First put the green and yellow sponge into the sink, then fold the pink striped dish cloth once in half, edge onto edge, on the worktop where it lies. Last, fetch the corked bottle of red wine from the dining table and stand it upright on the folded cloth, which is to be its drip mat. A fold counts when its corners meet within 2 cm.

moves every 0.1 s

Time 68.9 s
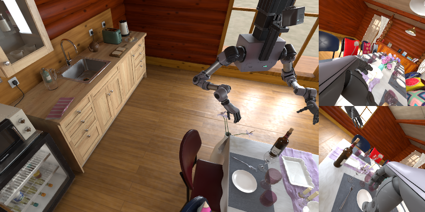C542 R643753495511596475576476440039t515520624i523574626m505574625r487574622l466575609e592734594 L770740487424542451446501584096t515513623i526395624m505394625r484394622l461399604e799733612

L497548500
L497554501
L497555501
L497556500
L497556500
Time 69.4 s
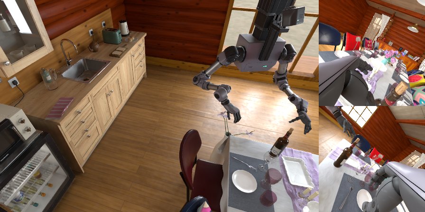C542 R643753495510596475576476440039t515520624i523574626m505574625r487574622l466575609e592734594 L768768487424542451446500584096t515513623i526395624m505394625r484394622l461399604e783741613

L497555500
L498555501
L498553500
L498547500
L498534500
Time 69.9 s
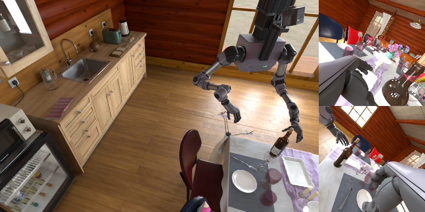C542 R643753495511596475576476440039t515520624i523574626m505574625r487574622l466575609e592734594 L767792487424542451446500584096t515513623i526395624m505394625r484394622l461399604e778745607

L499522501
L500510501
hold
hold
L491503494
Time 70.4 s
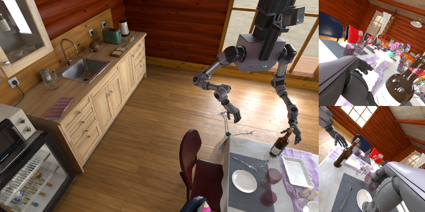C542 R643753495511596475576476440039t515520624i523574626m505574625r487574622l466575609e592734594 L766798487424542451446500584096t515513623i526395624m505394625r484394622l461399604e777745605

L482505489
L476506485
L476505486
L477504486
L477503486
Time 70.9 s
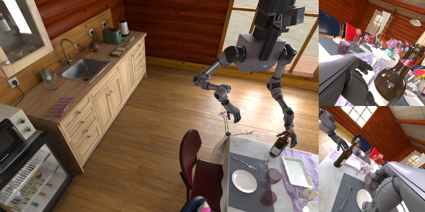C542 R643753495511596475576476440039t515520624i523574626m505574625r487574622l466575609e592734594 L756801480424542451446500584096t515513623i526395624m505394625r484394622l461399604e766749598

L478502486
L479502487
L481501488
L484501489
L490500493
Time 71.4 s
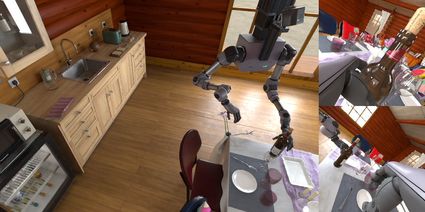C542 R643753495511596475576476440039t515520624i523574626m505574625r487574622l466575609e592734594 L745801473424542451446500584096t515513623i526395624m505394625r484394622l461399604e756750592

L497500498
hold
hold
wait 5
Lt500497501i499507501m500504500r500503500l501503502
Lt500495501i499509501m500506500r500505500l501504502
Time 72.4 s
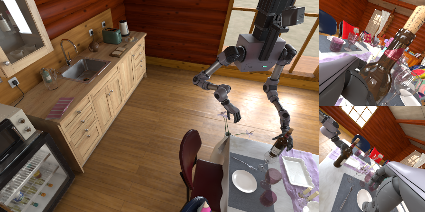C542 R643753495511596475576476440039t515520624i523574626m505574625r487574622l466575609e592734594 L744801473424542451446500584096t515512623i526395624m505394625r484394622l461399604e755750591

Li499507500m500506500
Lt500496500i499506500m500506500r500504500l500502501
Lt500494500i499506500m500506500r500504500
Lt500494500i499507500m500506500r500504500l500502501
Lt500494500i499506500m500506500r500504500l501504502
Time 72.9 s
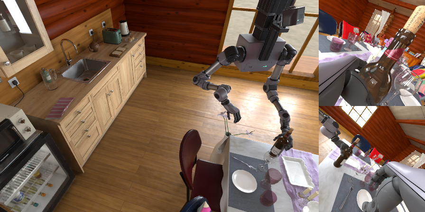C542 R643753495511596475576476440039t515520624i523574626m505574625r487574622l466575609e592734594 L744801473424542451446500584080t515502624i524410625m505406625r485402622l462404606e755750591

Lt500494500i499506500m500505500r500504500
Lt500493500i499506500m500505500r500504500l501504502
Lt500493500i499506500m500505500r500504500l501504501
Lt500498500i500500501m500505500r500504500l501505501
L500500501t500489500i500506500m500502500r501506500l501505500
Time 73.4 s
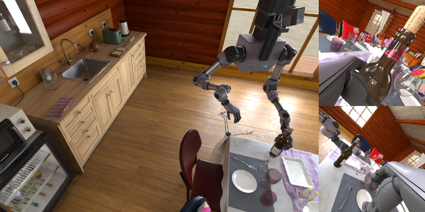C542 R643753495511596475576476440039t515520624i523574626m505574625r487574622l466575609e592734594 L744801473424542451446500584068t515496624i524415625m505412625r485408622l463412609e755750591

Lt502468497i499517499m500507500r501508500l501505499
Lt504450488i498527495m500513498r501511499l499498500
Lt504446485i498528495m500515498r500507500l499499500
Ll500502500
L502494500i498528495r500508500l500501500
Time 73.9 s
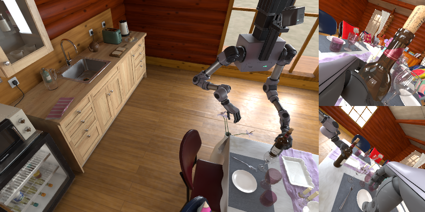C542 R643753495511596475576476440039t515520624i523574626m505574625r487574622l466575609e592734594 L744801473424542451446501584063t515492624i524417625m505413625r485411622l464414610e755750592

L502483500
L501472499r500508500l500502500
L500465497
L501462498500501500500t508449485m500515497l500503501
L502457499500504500500t509449485l500504501
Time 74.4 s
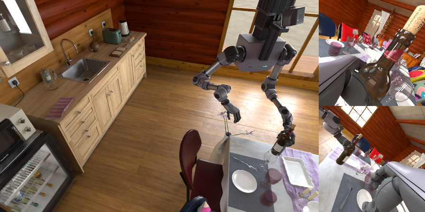C542 R643753495511596475576476440039t515520624i523574626m505574625r487574622l466575609e592734594 L744791473424542451446500584063t512492624i524417625m505412625r485410622l464413609e753750595

L503452498500506500500
L503444496500509500500l500503501
L504438496499511500500l499502500
L504436496499511500500
L505436496500511500500l499502500
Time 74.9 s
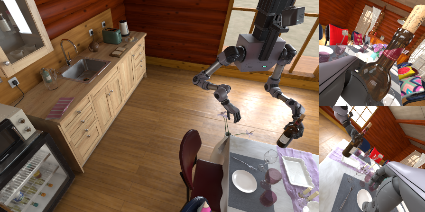C542 R643753495511596475576476440039t515520624i523574626m505574625r487574622l466575609e592734594 L745765473418542462458500591063t514492624i524416625m505412625r485410622l464414610e761750594

L507437495500511500500r500508500l499503501
L513442493499510500500l499503501
L520448491499508500500l499503501
L524459490500505500500l499502500
L524473490l499502500
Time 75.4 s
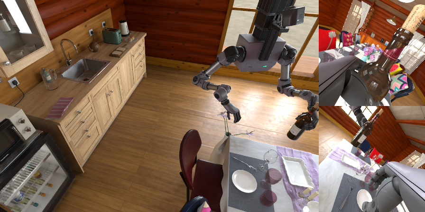C542 R643753495511596475576476440039t515520624i523574626m505574625r487574622l466575609e592734594 L751736470412542476473500596063t515492624i524416625m505412625r485410622l464414610e784744582

L518486493r500508500l499502500
L509494497t507449485l499503501
Lr500508500l499503501
Lr500508500l499503501
Lr500508500l499502500
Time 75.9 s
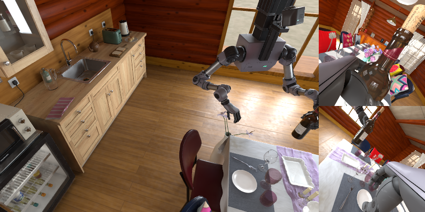C542 R643753495511596475576476440039t515520624i523574626m505574625r487574622l466575609e592734594 L757731468412542477474500597063t515492624i524416625m505412625r485410622l464414610e791741581

L501498499500500499500r500508500l499502500
Lr500508500l499502500 B502498497
Lr500508500l499503500 B506495493
Lr500508500l499503501 B509491489
Lr500508500l499503501 B512489485
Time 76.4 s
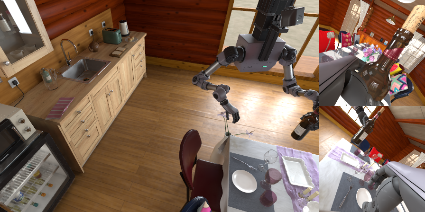C542 R640753494510596475575476438039t515520624i523574626m505574625r487574622l466575609e591734593 L753731465412542478476500597063t515492624i524416625m505412625r485410622l464415609e789741577

Lr500508500l499503501 B515486482
Lr500508500l499502500 B518483478
Lr500508500l499502500 B521480474
Lr500508500l499502500 B523478471
Lr500508500l499503501 B526475468
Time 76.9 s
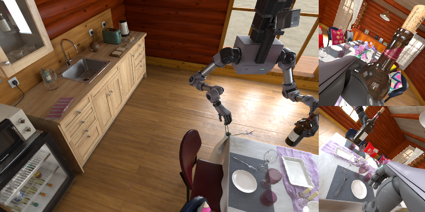C542 R626753490508596474570476433039t515520624i523574626m505574625r487574622l466575609e582734592 L736731453411542485483500599063t515492624i524416625m505412625r485410622l464415609e779741559

Lr500508500l499504501 B529472464
Lr500508500l499503501 B532470461
Lm500515497r500508500l499502500 B534467457
Lr500508500l498502500 B536465454
Lr500508500l498502500 B538462451
